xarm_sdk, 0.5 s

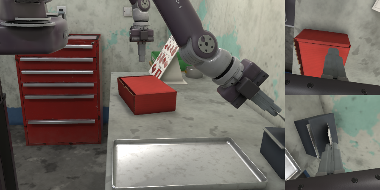R 602 -483 149, 79 -21 -58, 56 -15 81, 0. L 450 133 146, 0 -17 -98, 100 1 0, 0. Base. Camera 176 -943 358, 24 92 -32, 97 -24 3
right.set_servo_cartesian([602.0, -483.4, 149.3, 125.7, -0.2, 75.2])
right.set_gripper_position(2)
left.set_servo_cartesian([450.1, 132.7, 146.4, -179.8, 10.0, 90.6])
left.set_gripper_position(0)
base.move(0.0, 0.0, 0.0)

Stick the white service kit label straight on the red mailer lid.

right.set_servo_cartesian([602.4, -483.7, 180.7, 125.9, -0.3, 75.2])
right.set_gripper_position(0)
left.set_servo_cartesian([450.3, 132.4, 146.6, -179.8, 10.0, 90.6])
left.set_gripper_position(4)
base.move(-0.2, 0.0, 0.0)
